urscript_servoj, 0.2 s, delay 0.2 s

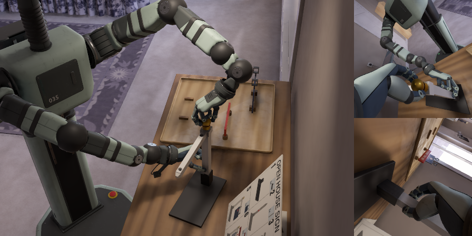R joints 81 -21 40 62 -19 24 -142, 503 278 835, 84 34 -42, -37 93 0, 19, tips 13 23 104, 20 55 106, 5 55 105, -9 36 47. L joints 131 28 18 69 15 -86 -138, 510 276 1045, -1 -1 -100, 50 87 -1, 29, tips 14 -18 105, 20 -59 105, 6 -59 105, -8 -34 48. Torso joints 738. Base. Camera 1237 -424 1918, -59 48 -65, 66 75 -5
servoj([1.4080, -0.3624, 0.6998, 1.0842, -0.3283, 0.4116, -2.4725]) # right
rq_move(195) # right
set_thumb([0.013, 0.023, 0.104]) # right
set_index([0.020, 0.055, 0.106]) # right
set_middle([0.005, 0.055, 0.105]) # right
set_ring([-0.009, 0.036, 0.047]) # right
servoj([2.2799, 0.4969, 0.3096, 1.1998, 0.2610, -1.5049, -2.4060]) # left
rq_move(165) # left
set_thumb([0.014, -0.018, 0.105]) # left
set_index([0.020, -0.059, 0.105]) # left
set_middle([0.006, -0.059, 0.105]) # left
set_ring([-0.008, -0.034, 0.048]) # left
set_torso([0.738])
set_base([0.000, 0.000, 0.0000])

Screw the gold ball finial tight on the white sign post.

servoj([1.4077, -0.3602, 0.6982, 1.0856, -0.3305, 0.4127, -2.4734]) # right
rq_move(243) # right
set_thumb([0.015, 0.039, 0.099]) # right
set_index([0.019, 0.045, 0.103]) # right
set_middle([0.005, 0.047, 0.102]) # right
servoj([2.4070, 0.8619, 0.6026, 1.5496, 0.6009, -0.8829, -1.9013]) # left
rq_move(133) # left
set_thumb([0.014, -0.013, 0.105]) # left
set_index([0.020, -0.065, 0.105]) # left
set_middle([0.006, -0.064, 0.105]) # left
set_ring([-0.008, -0.034, 0.051]) # left
set_base([0.000, 0.000, -0.0004])
